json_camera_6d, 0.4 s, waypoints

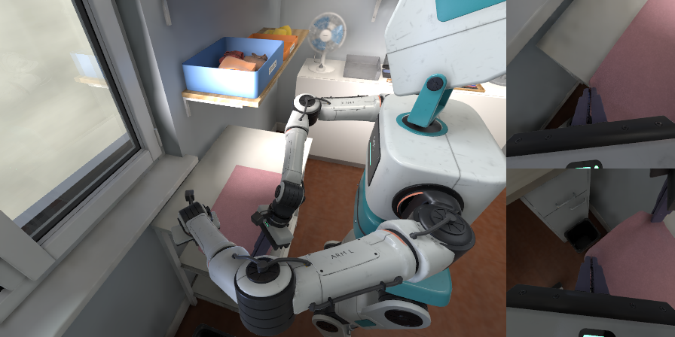R 9 278 778, -33 81 48, -44 -59 68, 3. L -184 235 838, -15 45 88, 90 -31 31, 5. Base. Camera 1545, -2 -75 -66
{"right": {"position": [0.009, 0.278, 0.778], "rotation": [-0.836, -0.017, -0.548, -0.436, -0.587, 0.682], "gripper": 0.003}, "left": {"position": [-0.184, 0.235, 0.838], "rotation": [-0.412, -0.839, 0.355, 0.899, -0.311, 0.307], "gripper": 0.005}, "base": [0.000, 0.000, 0.000]}

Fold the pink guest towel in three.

{"right": {"position": [0.012, 0.252, 0.758], "rotation": [-0.883, -0.069, -0.464, -0.329, -0.614, 0.717], "gripper": 0.050}, "left": {"position": [-0.189, 0.206, 0.818], "rotation": [-0.497, -0.811, 0.310, 0.846, -0.372, 0.382], "gripper": 0.047}, "base": [0.000, 0.000, 0.000]}
